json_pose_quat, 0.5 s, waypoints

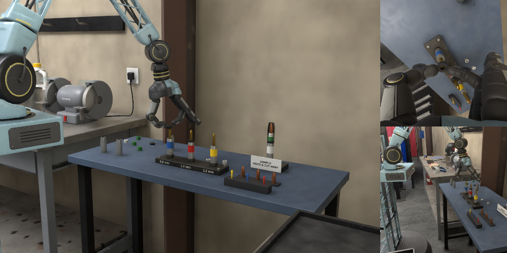R 630 -51 145, 16 -6 -99, 92 -34 17, 17, tips 0 -23 158, 30 102 174, 0 17 160, -30 102 174. Camera -339 -1160 449, 68 70 -20, 72 -69 0
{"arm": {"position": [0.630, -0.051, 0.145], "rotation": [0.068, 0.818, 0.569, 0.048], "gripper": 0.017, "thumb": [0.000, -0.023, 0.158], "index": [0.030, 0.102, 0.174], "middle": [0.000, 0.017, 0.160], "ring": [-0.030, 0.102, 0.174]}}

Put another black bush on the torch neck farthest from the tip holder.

{"arm": {"position": [0.631, -0.051, 0.139], "rotation": [0.049, 0.819, 0.570, 0.036], "gripper": 0.002, "thumb": [0.000, -0.019, 0.156], "index": [0.030, 0.108, 0.169], "middle": [0.000, 0.012, 0.158], "ring": [-0.030, 0.108, 0.169]}}
